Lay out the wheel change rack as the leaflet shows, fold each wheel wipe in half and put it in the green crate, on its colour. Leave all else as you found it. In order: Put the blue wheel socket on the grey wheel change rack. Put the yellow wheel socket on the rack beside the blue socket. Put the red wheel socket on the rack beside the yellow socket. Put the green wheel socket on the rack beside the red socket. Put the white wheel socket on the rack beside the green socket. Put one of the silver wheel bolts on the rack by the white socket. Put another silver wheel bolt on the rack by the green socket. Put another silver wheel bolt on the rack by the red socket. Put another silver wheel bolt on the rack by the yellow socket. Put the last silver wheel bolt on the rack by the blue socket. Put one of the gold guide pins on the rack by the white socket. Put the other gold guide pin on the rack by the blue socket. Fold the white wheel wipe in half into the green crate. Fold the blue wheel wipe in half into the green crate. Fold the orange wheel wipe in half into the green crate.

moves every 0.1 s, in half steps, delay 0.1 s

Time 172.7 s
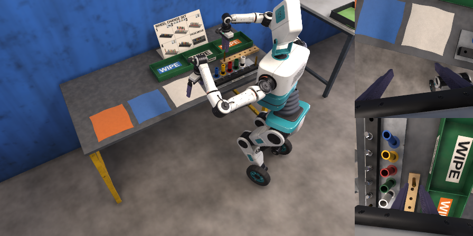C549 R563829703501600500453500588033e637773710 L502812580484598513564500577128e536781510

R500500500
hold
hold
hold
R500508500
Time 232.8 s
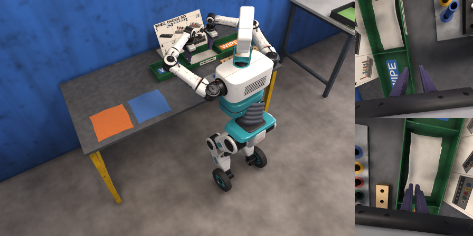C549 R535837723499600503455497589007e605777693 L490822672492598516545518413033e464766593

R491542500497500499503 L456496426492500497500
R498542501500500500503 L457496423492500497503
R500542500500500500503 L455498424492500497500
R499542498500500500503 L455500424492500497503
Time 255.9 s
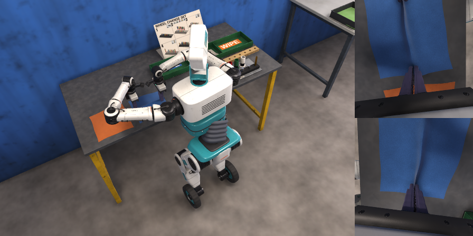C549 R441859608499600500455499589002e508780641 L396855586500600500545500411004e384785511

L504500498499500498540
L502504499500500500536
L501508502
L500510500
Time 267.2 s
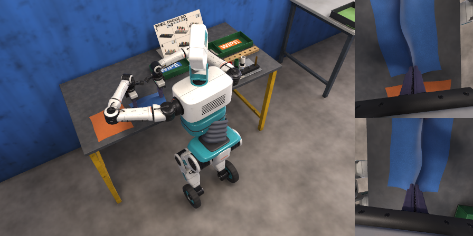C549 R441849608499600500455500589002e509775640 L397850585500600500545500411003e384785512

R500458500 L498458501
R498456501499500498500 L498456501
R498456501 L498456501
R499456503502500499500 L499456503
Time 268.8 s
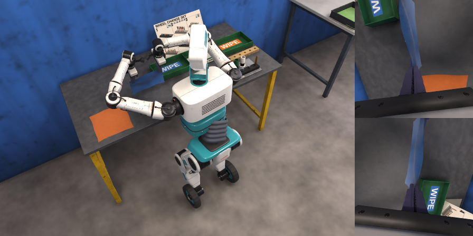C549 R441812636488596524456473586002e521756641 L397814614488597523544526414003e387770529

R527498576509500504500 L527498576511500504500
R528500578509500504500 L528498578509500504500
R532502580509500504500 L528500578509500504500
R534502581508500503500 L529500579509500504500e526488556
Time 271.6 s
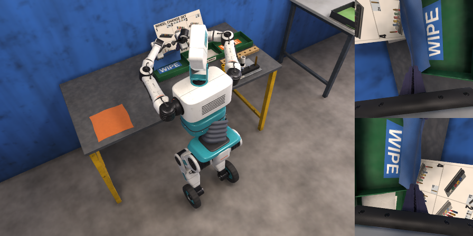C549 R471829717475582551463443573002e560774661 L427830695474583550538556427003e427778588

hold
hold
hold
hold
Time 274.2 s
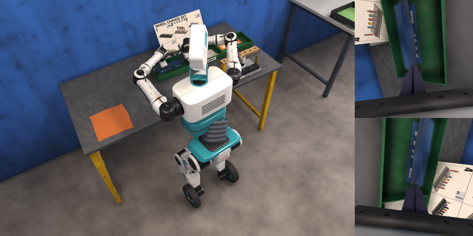C549 R478845704478587544461451578002e567778662 L434844681478587544540549422003e417781583

R510522479494500496500 L510520479495500498500
R511518481494500496500 L510518479494500496500
R510518479494500496500 L509518482494500496500
R509518482494500496500 L510518484494500496500
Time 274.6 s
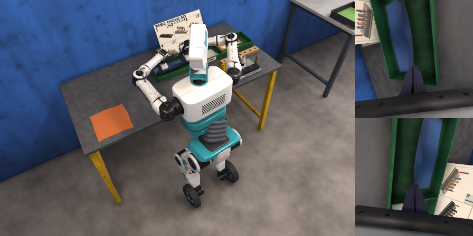C549 R480849699480589540460455580002e568779662 L436849676480589540540545420003e416782582

R508516485495500498500 L508516485
R507514487495500498500 L505512488496500497500
R504510491 L505508493
L503504496
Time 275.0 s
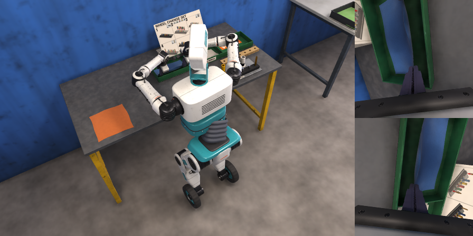C549 R482853696481591537459459581002e569780662 L438852673482591537541541419003e415783582

L502502499
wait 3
R500500500500500500516 L500500500500500500515
hold
hold
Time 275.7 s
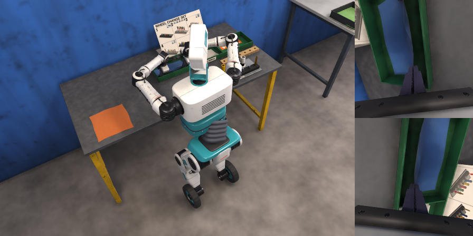C549 R482854695482591536459459582002e569781662 L438853673482591537541541419003e415783582

hold
hold
hold
hold
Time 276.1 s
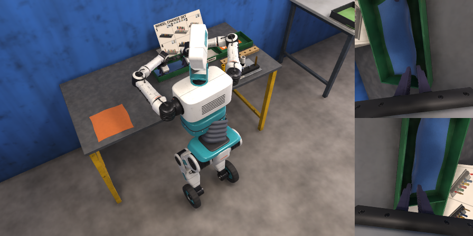C549 R482854695482591536459459582018e569781662 L438853673482591537541541419018e415783582

hold
R501494497 L501494497
R502488495 L502488495
R502484495 L503484492
R503480492 L503480492
R504476491 L504476491498500501500
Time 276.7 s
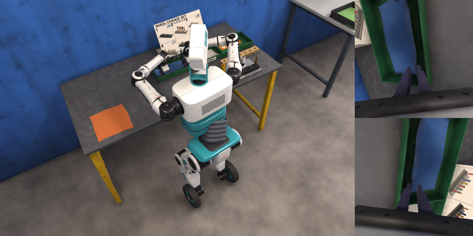C549 R483851694482591536459459582018e569780662 L438851672482591537541541419018e415782581

R504474491 L506474490
R504472489 L508472489
R505468488 L505468488497500499500
R505460488499500498500 L504462491
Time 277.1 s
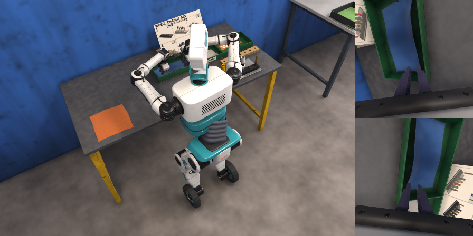C549 R483846692482591536459459582018e571777662 L440845669482591536541541418018e414779580

R504456489496500497500 L504456491495500498500
R503450492494500496500 L503450492494500496500
R503446492492500497500 L504448494494500496500
R502448495494500496500e492472493 L504452494494500496500
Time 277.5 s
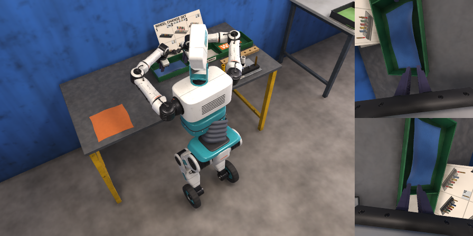C549 R485836690483592534458462582018e571773661 L441835667483593533542537417018e415774580

R505458497494500496500 L504458496495500498500
R504468498 L503468496495500498500
R502478499496502497500 L504480498
R500488500 L502490499
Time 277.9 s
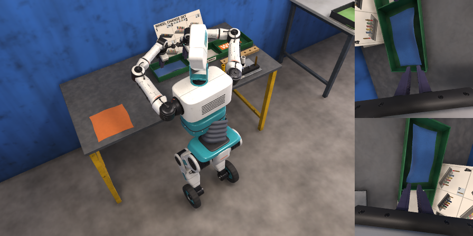C549 R485826689485594530458466584018e570769659 L441826666485594529542533416018e417770580

R500496500
L500500500
hold
R498502501500500500503 L498500496500500500503
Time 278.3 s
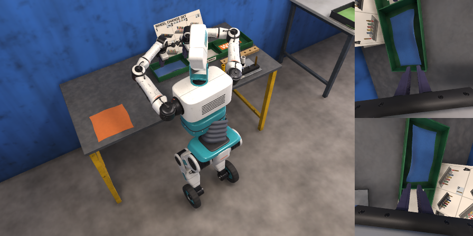C549 R485825689486595529458468585018e569768659 L442825666485595529543532415018e418769580

R490508503496500497500 L491498487495500498500
R479514504491498496494 L483494475491500496508
R466520508486498494500 L471490461488498495500
R458524510482500491487 L467488449485500492511
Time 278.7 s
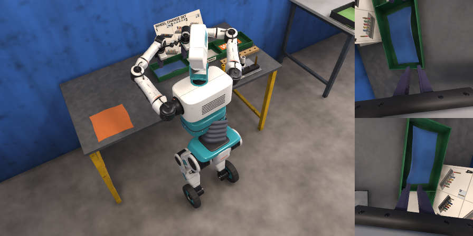C549 R482827690488596524456473586021e565769660 L439824662487596524543528414026e416769579

R454528510481500489500 L459488442482502491500
R452530511481500489500 L453490439482506491506
R458534510482500491500 L446490447483514493500
R464540509486500494500 L440490457484520495504
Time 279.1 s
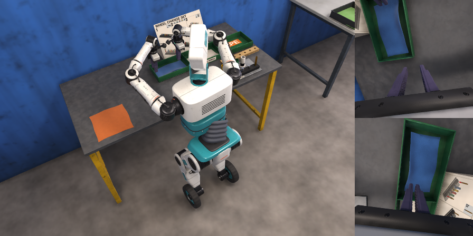C549 R472833692496600509455490589007e547772659 L429821649494599513541514410038e409769573

R472544507489500496500 L442494469487524496500
R480546505494500496503 L444498479490528498504
R490544503496500497503 L448500486491530500500
R496542500499500498503 L453500490493530499500
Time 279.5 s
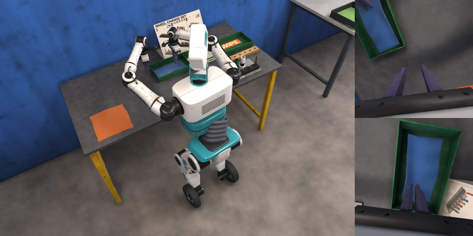C549 R466843693500600500455499589007e534778657 L417820643499600504523505403046e405770568

R497542499500500500503 L458500492496526500500
R499542498501500502503 L462502492496522500504
R503538496501500502497 L470502495496516500500
R505532493500500500500 L481502498498512501500
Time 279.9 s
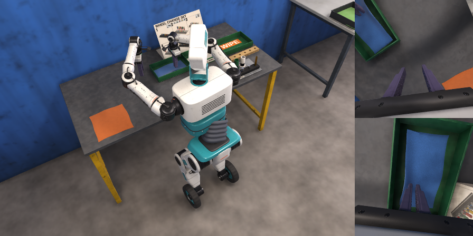C549 R466852693500600500454500589004e533783657 L408820641500600500504500400050e404771568

R508520489 L490500498
R509508487 L495500498
R508502485 L500500500500500500500
R508500485
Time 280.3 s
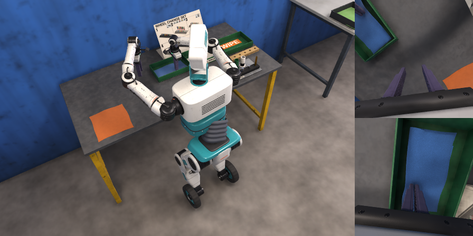C549 R468856690500600500454500589004e536785659 L406820641500600500500500400050e404771568

R508500485
R509500487
R507500487
R507502487
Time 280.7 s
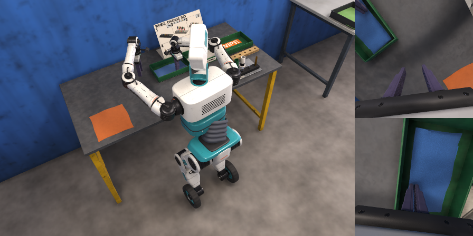C549 R470856687500600500454500589004e540784660 L406820641500600500500500400050e404771568

R506502490
R504500494
R501500497
hold
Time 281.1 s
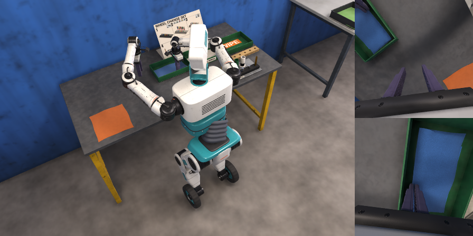C549 R471856685500600500454500589004e542784660 L406820641500600500500500400050e404771568

hold
R500488500
R500474500
R500460500
R499450498
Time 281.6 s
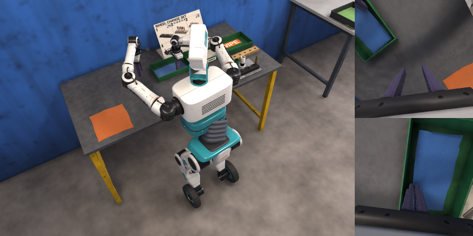C549 R471853685500600500455500589004e542783660 L406820641500600500500500400050e404771568

R499440498
R499436498
R496436493500502500500
R494436483500504500507e492462488
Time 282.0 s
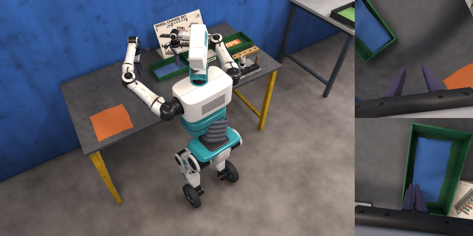C549 R471839684500600500455500589004e542777659 L406820641500600500500500400050e404771568

R491438469500510500500
R485444454500516500517
R477460438499520498500
R474474426499522498509
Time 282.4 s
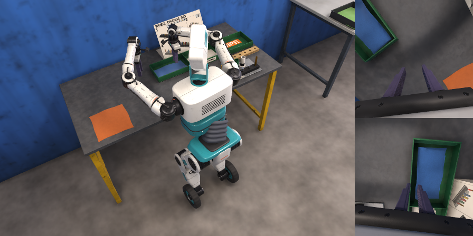C549 R468826676500600500463499593021e540769657 L406820641500600500500500400050e404771568

R474482421500524500500
R474486419498524501509
R473488420498526501500
R472490422497526499507
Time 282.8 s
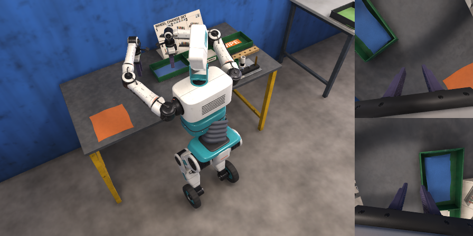C549 R462822659500600500481500598039e537765654 L406820641500600500500500400050e404771568

R475490429499522498500
R483492439500518500504
R488494454498514501500
R493494468498510501500
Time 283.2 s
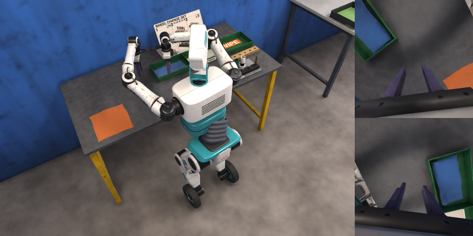C549 R457820644500600500497500600050e532762650 L406820641500600500500500400050e404771568

R495496482
R497500495500502500500
hold
hold
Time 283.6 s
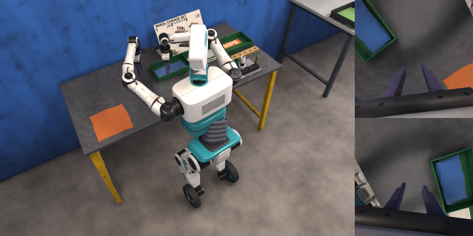C549 R456820640500600500501500600050e530761649 L406820641500600500500500400050e404771568

hold
B500500504
B499500510
B499500517
B498500524
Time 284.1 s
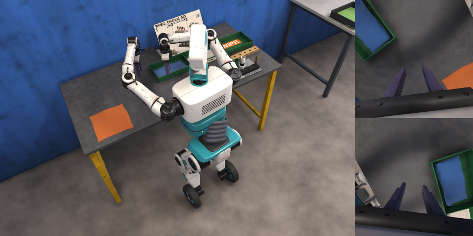C549 R455820640500600500500500600050e529761649 L405820639500600500501500400050e404771566

R499500498 L497500499 B498500530
B497500537
B497500543
B497500549
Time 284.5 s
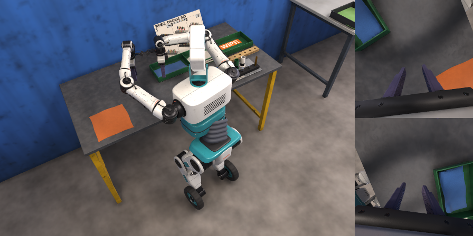C549 R447820633500600500491500600050e520761649 L396820628500600500511500401050e402771555

L499500498 B496500555
B496500560
R499498498500498500500 B495499564
B495499568
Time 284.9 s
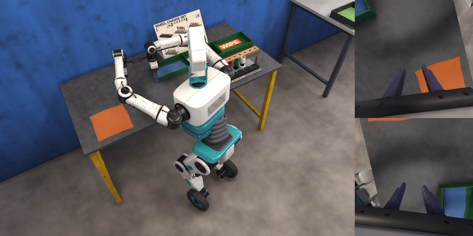C549 R434820618500600500474500597050e503761646 L385820604500600500527500404050e403771534

B495500572
B495500575
B495500577
R500500500 B494499579
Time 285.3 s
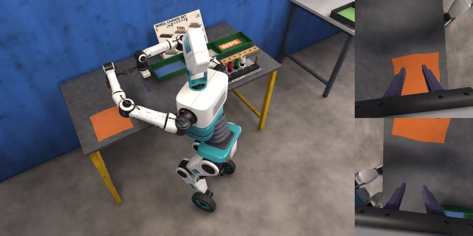C549 R420820596501600500453500588050e481761639 L376820572500600500548500412050e409771507

B494499581
B494500582
B494500582
B494500582
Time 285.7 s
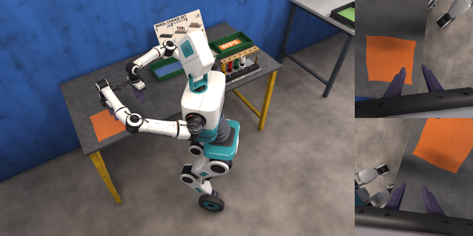C549 R412820568501600500432500573050e460761624 L375820534500600500568500427050e423771479

L502500499 B495499581
B495499579
L500500500 B494500577
B494500574
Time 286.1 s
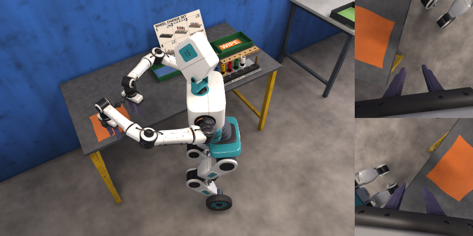C549 R410820539501600500416500554050e443761605 L383820496500600500584500446050e443771455

B495500570
B496499567
B496499563
B496500558
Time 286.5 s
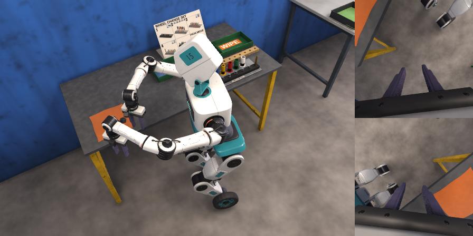C549 R415820513500600500406500534050e432761586 L398820466500600500594500466050e466771439

B496500552
L498500501 B497500547
R499500503 B497500541
B497500535
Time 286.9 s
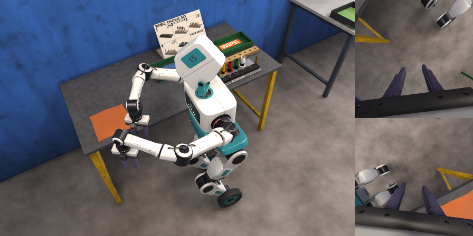C549 R423820495500600500402500518050e427761570 L413820446500600500598500482050e485771431

L501500502 B498500528
B499500521
L498500501 B499500514
R499500503500502500500 L498500501 B499500508
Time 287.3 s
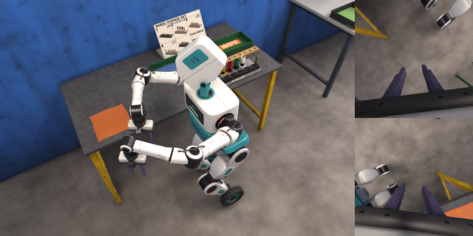C549 R428820486500600500400500509050e426761561 L423820436500600500600500491050e495771427

B503500502
B514500500
L497502499 B528500500
B540500500
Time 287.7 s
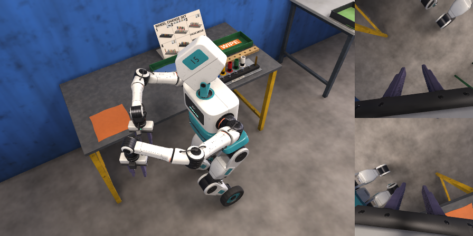C549 R427819484500600500400500509050e424761559 L423820434500600500600500492050e495771426

B550500500
B557500500
B559500500
B557500500
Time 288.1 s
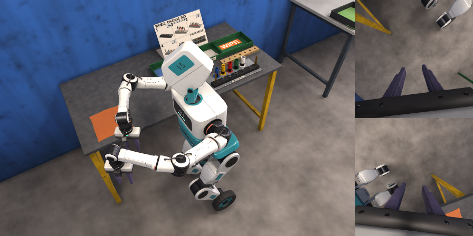C549 R408820474500600500400500509050e405761548 L404820424500600500600500492050e476771416

B552500500
B543500500
B531500500
B518500500
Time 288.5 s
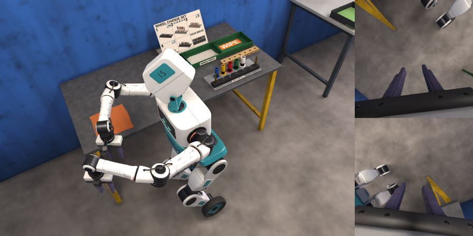C549 R387820463501600501400500509050e385761537 L383821412500600500600500492050e456771405

B506500499
B500500493
B499500484
B501500475
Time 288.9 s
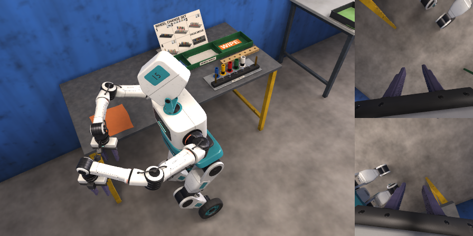C549 R383820461500600501400500510050e381761536 L378820411500600500600500491050e450771403

L496500502 B503500466
R498500501 B504500457
B504500450
R499500503 B504500443
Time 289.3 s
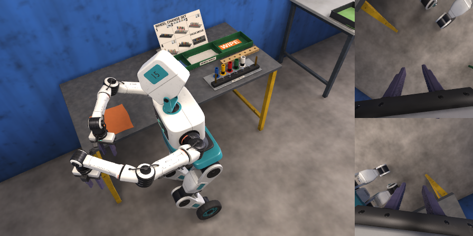C549 R377820472500600500402500520050e383761546 L367820422500600500598500481050e438771407

B505500437
B505499431
L499502503 B505499427
L499500503 B505500424
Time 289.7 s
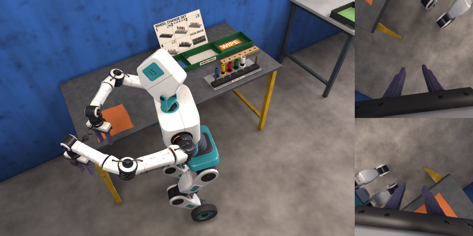C549 R369820493500600500408500538050e389761565 L350820446500600500593500463050e417771418

B506500422
R500500500 B506500421
B505499421
B505499422
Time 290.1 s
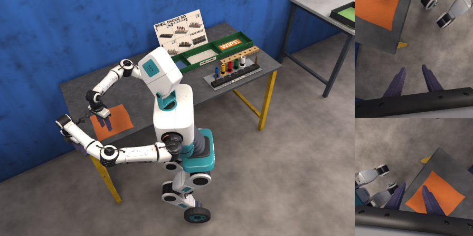C549 R365820521500600500419500559050e401761586 L335820480500600500581500442050e393771437

B505500424
B505500428
B505500432
B505500437
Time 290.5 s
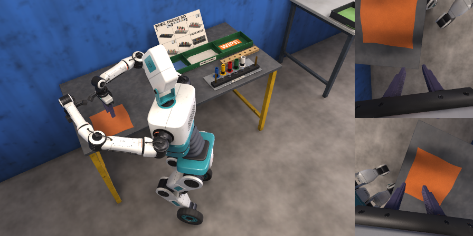C549 R368820548500600500436500577050e419761603 L329820516500600500565500424050e376771460

B504500443
R499500498 B503500451
L501500497 B503500458
B502500466
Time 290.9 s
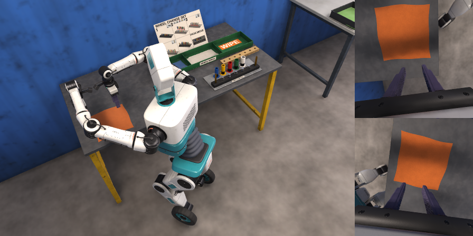C549 R374820568500600500450500587050e434761613 L330820543500600499551500414050e366771480

B502499475
B501500485
R499500498 L499500498 B501500494
L498500496
